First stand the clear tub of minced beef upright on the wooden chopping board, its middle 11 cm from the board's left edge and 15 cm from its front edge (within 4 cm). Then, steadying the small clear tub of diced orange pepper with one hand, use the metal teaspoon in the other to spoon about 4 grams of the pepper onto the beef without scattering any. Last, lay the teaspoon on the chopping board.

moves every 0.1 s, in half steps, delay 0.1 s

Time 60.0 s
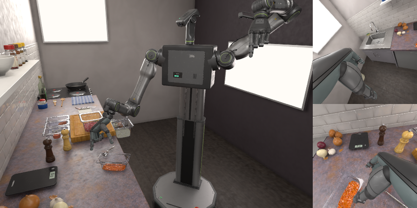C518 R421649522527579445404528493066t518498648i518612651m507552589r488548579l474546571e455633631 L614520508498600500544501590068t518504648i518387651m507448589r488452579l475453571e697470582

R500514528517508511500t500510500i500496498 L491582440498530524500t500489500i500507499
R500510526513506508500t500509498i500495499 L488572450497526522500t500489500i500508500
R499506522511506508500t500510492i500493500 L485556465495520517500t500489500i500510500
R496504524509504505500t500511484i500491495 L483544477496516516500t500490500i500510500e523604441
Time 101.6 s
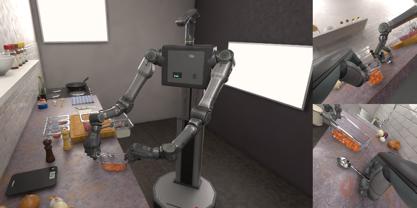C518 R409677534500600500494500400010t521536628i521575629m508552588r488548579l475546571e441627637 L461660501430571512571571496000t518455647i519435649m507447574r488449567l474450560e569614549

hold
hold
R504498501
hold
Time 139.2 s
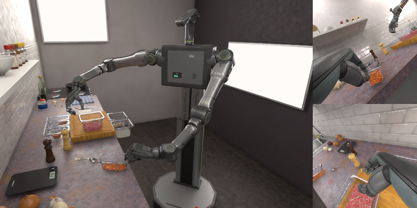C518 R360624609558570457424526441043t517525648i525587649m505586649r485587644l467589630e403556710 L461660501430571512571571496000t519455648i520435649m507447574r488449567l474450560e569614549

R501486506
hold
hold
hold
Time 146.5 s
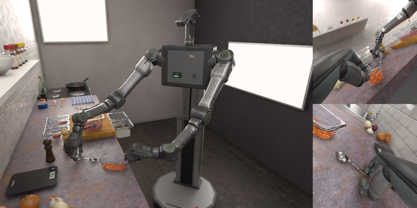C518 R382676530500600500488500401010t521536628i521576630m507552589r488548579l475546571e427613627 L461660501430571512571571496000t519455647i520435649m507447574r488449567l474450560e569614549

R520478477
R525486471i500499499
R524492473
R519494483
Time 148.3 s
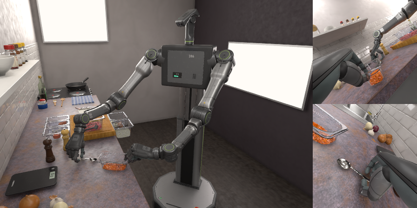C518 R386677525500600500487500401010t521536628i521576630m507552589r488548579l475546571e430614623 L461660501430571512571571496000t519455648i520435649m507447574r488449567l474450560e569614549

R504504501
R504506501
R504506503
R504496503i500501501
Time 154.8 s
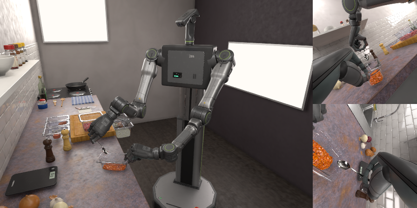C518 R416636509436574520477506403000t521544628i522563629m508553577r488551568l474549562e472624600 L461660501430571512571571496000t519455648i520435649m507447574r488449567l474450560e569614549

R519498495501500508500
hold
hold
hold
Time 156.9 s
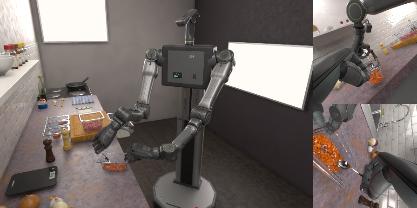C518 R419652508434573517486511402000t521544628i522563629m508553577r488551568l474549562e476627604 L461660501430571512571571496000t519455648i520435649m507447574r488449567l474450560e569614549

R520526501500498490500
R522524499498500488500
R526520500498500486500
R529516498499500482500
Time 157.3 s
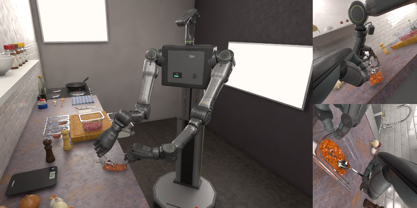C518 R422656507438577517487511401000t521544628i522563629m508553577r488551568l474549562e476628604 L461660501430571512571571496000t519455648i520435649m507447574r488449567l474450560e569614549

R531514499499500480500
R531508499499500482500
R533506499498500486500 Lt500491497
R533502499498500490500
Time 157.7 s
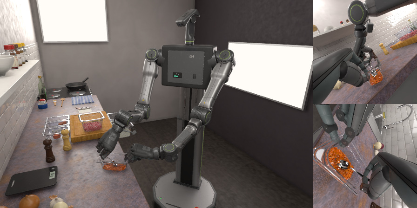C518 R427659507446583516488512401000t521544628i522563629m508553577r488551568l474549562e476627604 L461660501430571512571571496000t519455648i520435649m507447574r488449567l474450560e569614549

R531502499498500490500
R524500500498500486500
R516500500499500480500
R508498501498500475500
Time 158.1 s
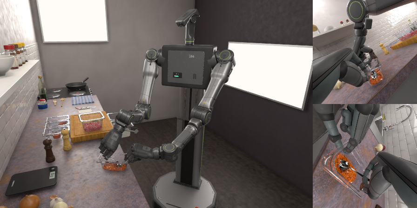C518 R431659507452587515489512401000t521544628i522563629m508553577r488551568l474549562e477627604 L461660501430571512571571496000t519455648i520435649m507447574r488449567l474450560e569614549

R502496502498500471500
R495496503497500469500
R491496503497500467500
R487496504497500467500
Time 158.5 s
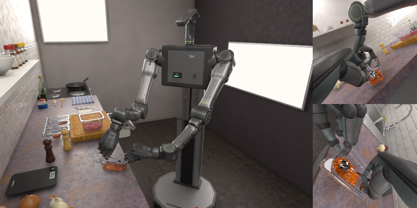C518 R431660507467593515491512401000t521544628i522563629m508553577r488551568l474549562e469626604 L461660501430571512571571496000t519455648i520435649m507447574r488449567l474450560e569614549

R486496502495500465500
R483496503496500463500
R481498503496500461500
R479498505496500461500
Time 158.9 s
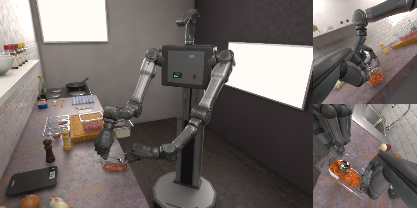C518 R429660507486598513494512401000t521544628i522563629m508553577r488551568l474549562e458622605 L461660501430571512571571496000t519455648i520435649m507447574r488449567l474450560e569614549

R479498505496500459500
R477494505496500459500
R477490505495500457500
R475488504495500455500
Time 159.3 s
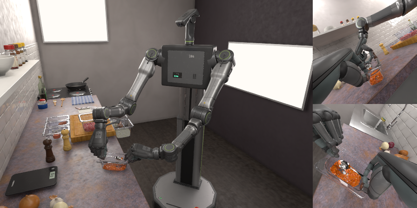C518 R427660507508599511497512401000t521544628i522563629m508553577r488551568l474549562e447617606 L461660501430571512571571496000t519455648i520435649m507447574r488449567l474450560e569614549

R475486504495502455500
R477486503496502461500
R481488503497502469500
R490490502497500479500
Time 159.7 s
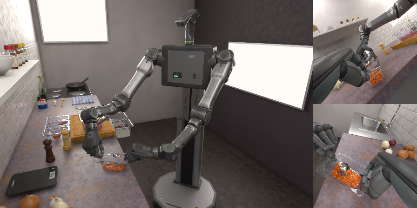C518 R424658507531595510499510401000t521544628i522563630m508553577r488551568l474549562e438610606 L461660501430571512571571496000t519455648i520435649m507447574r488449567l474450560e569614549

hold
hold
hold
hold
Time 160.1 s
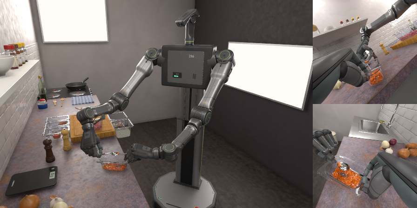C518 R423658507535593509500510400000t521544628i522563630m508553577r488551568l474549562e437609605 L461660501430571512571571496000t519455648i520435649m507447574r488449567l474450560e569614549

hold
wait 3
R506498501
hold
hold
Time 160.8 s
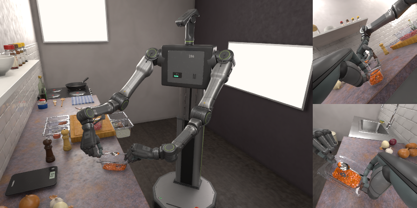C518 R423658507535593509500510400000t521544628i522563630m508553577r488551568l474549562e437609605 L461660501430571512571571496000t519455648i520435649m507447574r488449567l474450560e569614549

hold
R501490504496500510500
R499486504493500519500
R499480506489500531500
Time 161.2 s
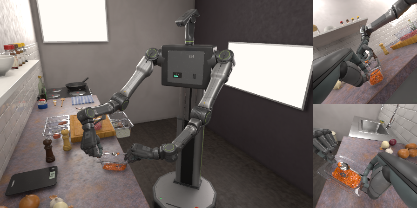C518 R423657507532595508499508400000t521544628i522563630m508553577r488551568l474549562e437610607 L461660501430571512571571496000t519455647i520435649m507447574r488449567l474450560e569614549

R499476508488500539500
R499474506485500544500
R501474506487500547500
R506476503487498547500
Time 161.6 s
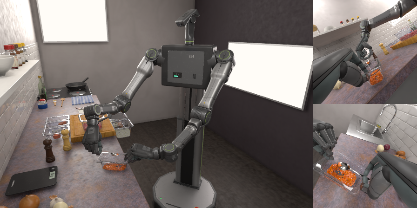C518 R421654508509600500498500400000t521544628i522563630m508553577r488551568l474549562e441617612 L461660501430571512571571496000t519455647i520435649m507447574r488449567l474450560e569614549

R512478504491496547500
R516480502492494549500
R518480501492494549500
R520482501494494550500
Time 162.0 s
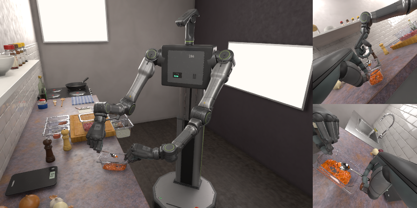C518 R421651508483598494502494400000t521544628i522563630m508553577r488551568l474549562e450623614 L461660501430571512571571496000t519455647i520435649m507447574r488449567l474450560e569614549

R520482499494494550500 Lt501492498
R522486501495492548500
R524486500493490547500
R526490502493488547500
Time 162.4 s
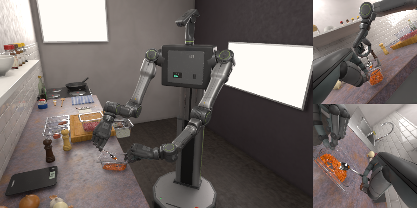C518 R423648507458590489508492401000t521544628i522563630m508553577r488551568l474549562e462629616 L461660501430571512571571496000t519455648i520435649m507447574r488449567l474450560e569614549

R526490500493488547500
R528492500495486548500
R528490500495486548500
R532492501495484548500
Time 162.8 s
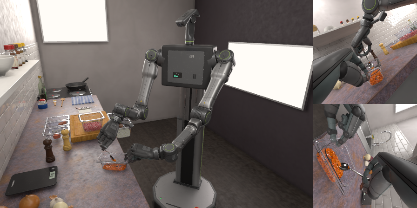C518 R426647507437576482517491402000t521544628i522563630m508553577r488551568l474549562e474634618 L461660501430571512571571496000t519455648i520435649m507447574r488449567l474450560e569614549

R532492501495484548500
R534494501497482546500
R532494501497482544500
R528494500498484538500
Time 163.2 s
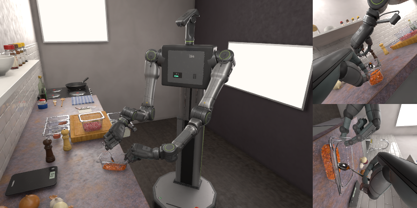C518 R430645506422557473529495404000t521544628i522563630m508553577r488551568l474549562e487638622 L461660501430571512571571496000t519455648i520435649m507447574r488449567l474450560e568614549

R522496499499488530500
R514496500499492520500
hold
hold
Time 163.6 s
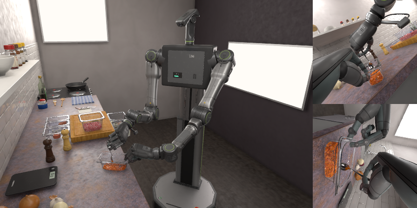C518 R433644506416545469535499406000t521544628i522563630m508553577r488551568l474549562e492639624 L461660501430571512571571496000t519455648i520435649m507447574r488449567l474450560e568614549

hold
hold
hold
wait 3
R491486503501504492500
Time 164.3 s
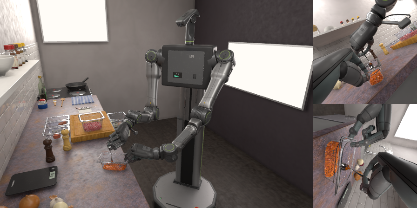C518 R433644506416545468535499406000t521544628i522563630m508553577r488551568l474549562e492639624 L461660501430571512571571496000t519455648i520435649m507447574r488449567l474450560e568614549

R479474503500508484500
R465458503502512472500
R455450503504516464500
R449448504502516458500
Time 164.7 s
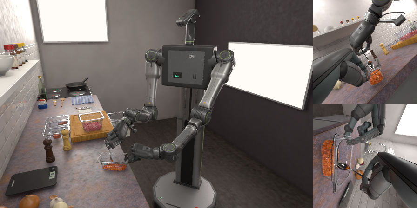C518 R429641506420553472530496405000t521544628i522563630m508553577r488551568l474549562e484637621 L461660501430571512571571496000t519455648i520435649m507447574r488449567l474450560e568614549

R446452508503518456500
R445462514503516454500
R444474520505516454500
R442490523505514454500
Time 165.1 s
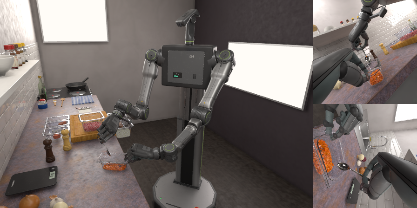C518 R421635508433572480520492402000t521544628i522563630m508553577r488551568l474549562e466631617 L461660501430571512571571496000t519455648i520435649m507447574r488449567l474450560e569614549

R439502527505514454500
R439510529505514454500
R439512531505512454500
R441516531503512454500 Lt502491497
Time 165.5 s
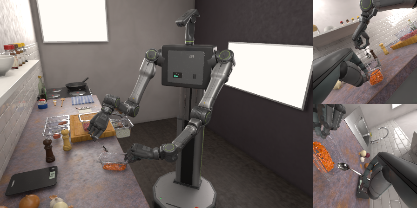C518 R412636512452587487510491401000t521544628i522563630m508553577r488551568l474549562e448625619 L461660501430571512571571496000t519455648i520435649m507447574r488449567l474450560e569614549

R442520536503512454500
R447526538503512454500
R453534543503512454500
R462542549503510452500
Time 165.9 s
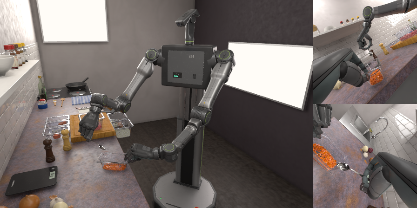C518 R403641518475597492501492400000t521544628i522563630m508553577r488551568l474549562e434618625 L461660501430571512571571496000t519455648i520435649m507447574r488449567l474450560e569614549

R467550554503510452500
R473556559501510454500
R475560559501510454500
R479564555501508458500
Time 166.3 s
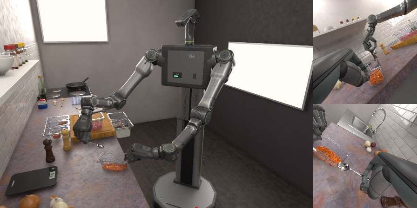C518 R398650526501600495494495400000t521544628i522563630m508553577r488551568l474549562e426615633 L461660501430571512571571496000t519455648i520435649m507447574r488449567l474450560e569614549

R482566548502506464500
R491568535502506474500
R499568522500504484500t500504499i501496498
R505564509
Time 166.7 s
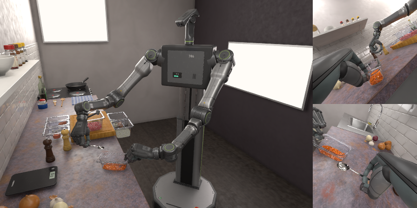C518 R396661533521598496489498401000t521544628i522563630m508553577r488551568l474549562e425614636 L461660501430571512571571496000t519455648i520435649m507447574r488449567l474450560e569614549

R508560503
R508548501500500500500
R506536503
R504526503
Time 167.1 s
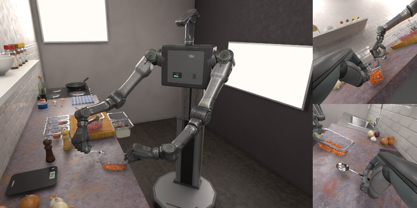C518 R397671534523597496489498401000t521544629i523563630m508553577r488551568l474549562e427616635 L461660501430571512571571496000t519455648i520435649m507447574r488449567l474450560e569614549

R504520503
R504512501
hold
hold
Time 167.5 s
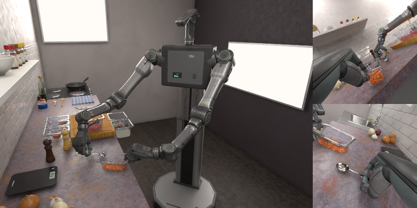C518 R397674534523597496489498401000t521544629i523563630m508553577r488551568l474549562e428617635 L461660501430571512571571496000t519455648i520435649m507447574r488449567l474450560e569614549

hold
Rt500503499i500497498
Rt500501499i500499499
Rt500499500i500501500
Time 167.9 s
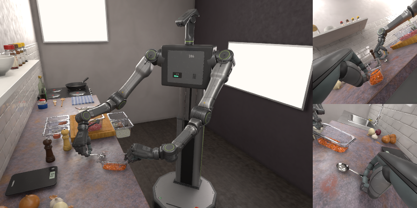C518 R397674534523597496489498401000t521544629i522563630m508553577r488551568l474549562e428617635 L461660501430571512571571496000t519455648i520435649m507447574r488449567l474450560e569614549

hold
Rt500499500i500501500
R502498502t500498500i500502500
Rt500496500i500503500
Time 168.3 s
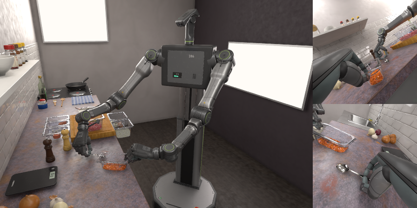C518 R397674534523597496489498401000t521543629i522564630m508553577r488551568l474549562e428617635 L461660501430571512571571496000t519455648i520435649m507447574r488449567l474450560e569614549

Rt500494500i499508500m500500502r500499502l500499502
Rt500492501i499510500m500499507r500497504l501498503
Rt500495500i499508500m500500507r500499503l501497504
Rt500498500m500500507r500500502l501498504
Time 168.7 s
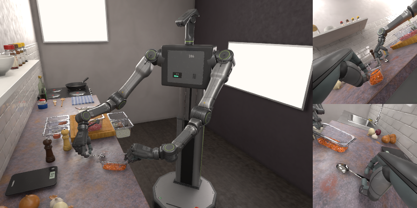C518 R397674534523597496489498401010t521535629i521575630m508552583r488548572l475547565e428617635 L461660501430571512571571496000t519455648i520435649m507447574r488449567l474450560e569614549

Rt500501499m500500505r500500502
R504494501r500500502
R504486501m500500502r500500502l500500502
R504476501500500502500r500500502
